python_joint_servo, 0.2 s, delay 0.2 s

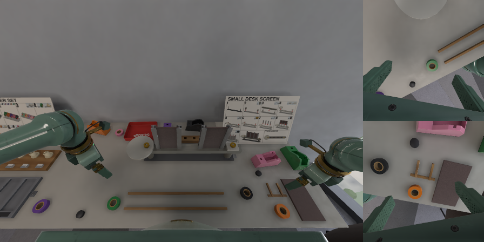R joints 75 96 -101 121 97 -76 24, 276 -458 171, 0 1 -100, 43 -90 -1, 110. L joints 46 71 -53 135 111 -114 51, 314 299 233, 0 0 -100, -70 -71 0, 110. Torso joints 413. Base. Head 0 47. Camera 122 0 670, 68 0 -73, 0 -100 0
right.servo_j([1.317, 1.681, -1.758, 2.117, 1.701, -1.325, 0.414])
right.gripper.move(0.110)
left.servo_j([0.795, 1.245, -0.922, 2.352, 1.941, -1.986, 0.893])
left.gripper.move(0.110)
torso.move(0.413)
base.move(0.000, 0.000, 0.000)
head.move(0.001, 0.821)

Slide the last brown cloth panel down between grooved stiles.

right.servo_j([1.250, 1.749, -1.913, 1.920, 1.635, -1.020, 0.365])
left.servo_j([0.799, 1.245, -0.923, 2.353, 1.946, -1.990, 0.896])
torso.move(0.412)
